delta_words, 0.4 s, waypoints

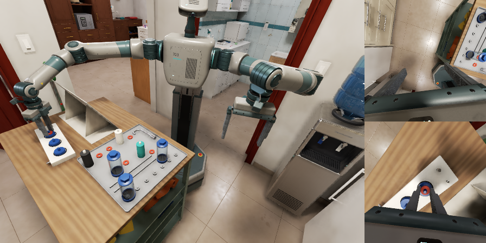R -715 669 727, 0 100 0, 7 0 100, 31. L 268 429 489, 0 100 0, -97 0 24, 128. Base. Camera 727, 5 60 80, 100 -8 0

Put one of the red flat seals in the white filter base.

R right 0 tipaway 0 open 14 L right 0 tipaway 0 B500500501
